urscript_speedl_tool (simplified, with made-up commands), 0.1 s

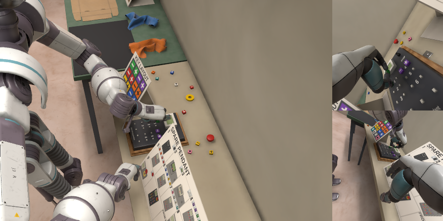R -136 1217 699, 2 100 6, 37 -6 93, 70, tips 21 13 153, 30 103 155, 6 104 155. L -19 1231 1056, 14 89 44, -98 18 -4, 3, tips 24 -40 133, 27 -72 136, 9 -56 79. Base. Camera 2094, 1 74 67, 100 -1 0

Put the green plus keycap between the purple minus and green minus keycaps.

right: speedl(in_tool([0.000, 0.000, 0.000, 0.00, 0.00, 0.00]), a=5)
right: rq_move(105)
right: set_thumb([0.000, 0.000, 0.000])
right: set_index([0.000, 0.000, 0.000])
right: set_middle([0.000, 0.000, 0.000])
left: speedl(in_tool([0.018, 0.026, 0.055, -0.11, -0.09, -0.23]), a=5)
left: rq_move(255)
left: set_thumb([0.000, 0.000, 0.000])
left: set_index([0.000, 0.000, 0.000])
left: set_middle([0.000, 0.000, 0.000])
set_base([0.000, 0.000, 0.00])
